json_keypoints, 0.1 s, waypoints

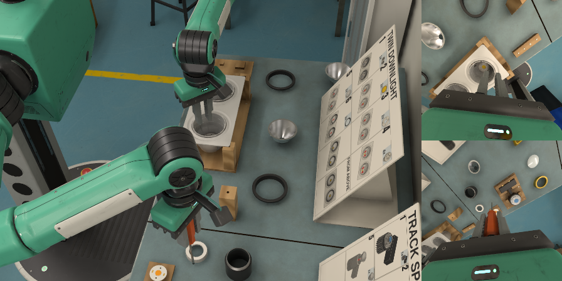R 551 -472 1062, 0 1 -100, -39 -92 -1, 25. L 490 -85 956, 0 0 -100, -78 -63 0, 16. Base. Camera 738 -957 1868, -18 65 -74, 98 19 -6
{"right": {"points": [551.2, -472.8, 1182.1, 559.8, -451.5, 1062.2, 542.2, -492.7, 1062.0]}, "left": {"points": [489.7, -85.1, 1076.1, 476.0, -96.0, 956.1, 503.7, -73.7, 956.2]}, "base": [0.0, 0.0, 0.000]}

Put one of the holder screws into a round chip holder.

{"right": {"points": [551.4, -471.5, 1182.5, 554.6, -462.2, 1062.5, 546.8, -480.6, 1062.5]}, "left": {"points": [461.4, -143.0, 1048.4, 445.4, -149.9, 928.4, 477.8, -135.6, 928.5]}, "base": [0.0, 0.3, 0.001]}
